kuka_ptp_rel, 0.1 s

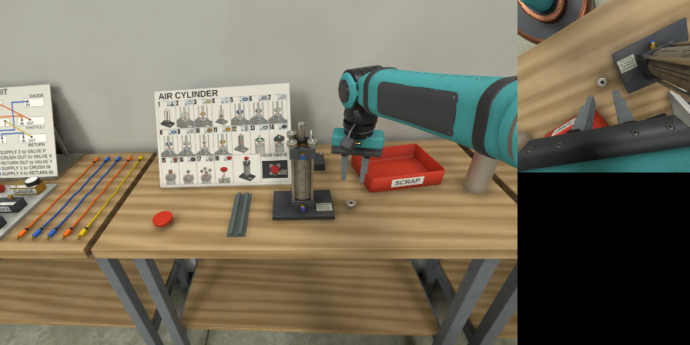R joints -2 -10 111 0 79 29, 548 15 100, 0 1 -100, 46 89 1, 32. Base. Camera -18 317 539, 83 -10 -56, -17 -98 -9

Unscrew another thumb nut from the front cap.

PTP_REL {A1 -0.21, A2 -0.17, A3 -1.34, A4 0.06, A5 1.20, A6 4.10}
